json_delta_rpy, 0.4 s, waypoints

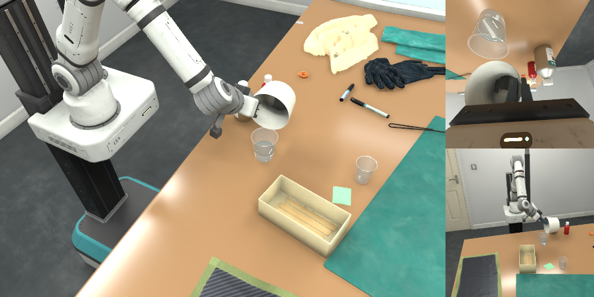R 555 148 151, 7 74 -67, -100 8 -3, 6. Camera 909 -560 832, -37 57 -73, 87 49 -7

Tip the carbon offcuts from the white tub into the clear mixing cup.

{"arm": {"position": {"x": 0.4, "y": -6.0, "z": -2.4}, "rotation": {"roll": 5.8, "pitch": 0.2, "yaw": 0.0}, "grip": 0.00}}
